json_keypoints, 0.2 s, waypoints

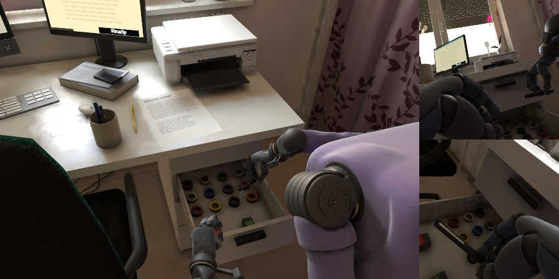R 495 219 226, -16 10 -98, 89 44 -10, 6, tips 17 28 105, 26 50 107, 7 50 107. L 331 407 244, 55 -52 -65, -79 -10 -60, 9, tips 17 -28 106, 26 -52 106, 7 -52 106. Camera -137 574 977, 73 -23 -64, -30 -95 0
{"right": {"points": [514.6, 207.2, 343.9, 483.6, 213.4, 227.4, 506.6, 224.7, 224.7], "thumb": [16.7, 28.5, 105.3], "index": [26.3, 49.8, 106.5], "middle": [7.2, 49.8, 106.5]}, "left": {"points": [264.5, 470.4, 322.1, 319.6, 406.1, 235.8, 342.4, 408.9, 253.1], "thumb": [17.3, -28.1, 105.7], "index": [26.3, -52.4, 106.2], "middle": [7.2, -52.4, 106.2]}}

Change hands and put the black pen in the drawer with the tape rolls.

{"right": {"points": [514.1, 207.3, 323.3, 485.7, 214.7, 206.5, 503.6, 223.5, 204.4], "thumb": [17.8, 35.7, 103.5], "index": [26.3, 44.0, 103.7], "middle": [7.2, 47.4, 105.9]}, "left": {"points": [264.0, 470.4, 300.4, 319.1, 406.0, 214.2, 342.0, 408.9, 231.6], "thumb": [17.2, -27.6, 105.8], "index": [26.3, -52.4, 106.5], "middle": [7.2, -52.4, 106.5]}}
